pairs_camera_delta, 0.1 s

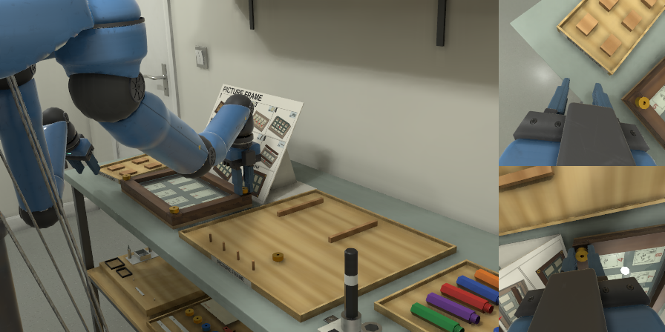R -16 61 1618, 5 95 31, -83 22 -51, 23. L -493 8 1823, 22 60 77, 95 5 -31, 46. Base. Camera 1470, -5 -95 -31

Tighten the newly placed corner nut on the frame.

R: position x=+0 y=-1 z=+0 rotation rx=+1.0 ry=+18.0 rz=+6.0 grip=-23 | L: position x=+0 y=+0 z=-1 | base forward=+0 left=+0 turn_left=+0.0
